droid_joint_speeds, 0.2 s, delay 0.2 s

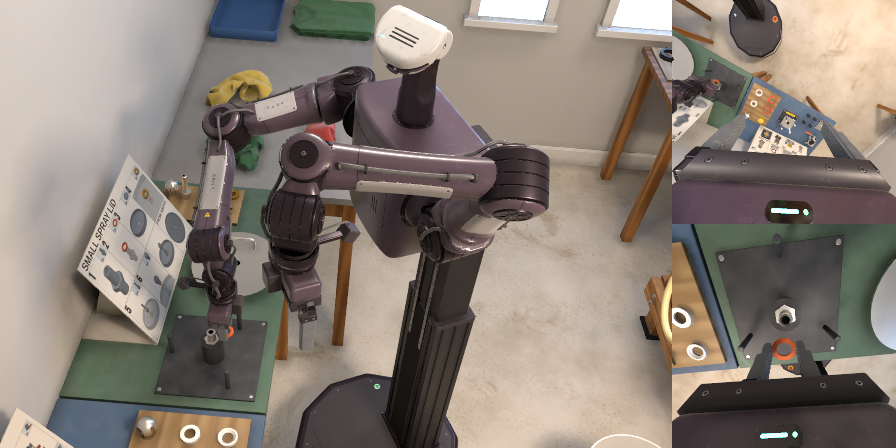R joints 73 19 -104 84 -68 -14 1, 442 -54 126, 0 0 -100, -44 -90 0, 34. L joints -3 146 23 105 -84 58 123, 402 317 608, 0 0 -100, 0 100 0, 110. Torso joints 933. Base. Camera 632 978 1476, -29 -66 -69, -93 36 5

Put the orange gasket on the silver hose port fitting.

[-0.01, -0.20, -0.01, -0.13, -0.02, 0.01, -0.07, 0.74, 0.00, 0.00, 0.00, 0.00, 0.00, 0.00, 0.00, 0.00, 0.000, 0.005, -0.004, -0.12]
